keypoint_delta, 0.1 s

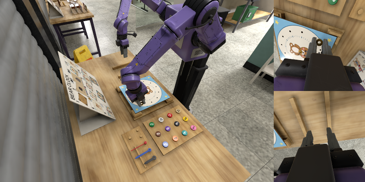R -102 512 858, 0 100 0, -47 1 88, 40. L 14 555 439, 23 97 10, -83 24 -51, 18. Base. Camera 646, -1 73 69, 100 2 0

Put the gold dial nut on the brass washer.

R500500500500500501500500501 L505501571520497476490505494 B500500500
